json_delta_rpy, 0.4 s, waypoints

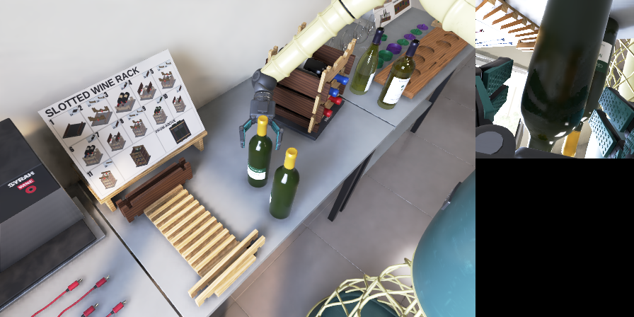R 674 -40 973, -57 72 -38, -78 -62 0, 100. Base. Camera 276 491 1708, 43 -46 -77, -73 -68 0

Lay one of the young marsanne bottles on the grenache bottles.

{"arm": {"position": {"x": -8.9, "y": 11.3, "z": -43.1}, "rotation": {"roll": -0.1, "pitch": -0.2, "yaw": -0.2}}, "base": {"forward": 0.0, "left": 0.1, "turn_left": 0.0}}
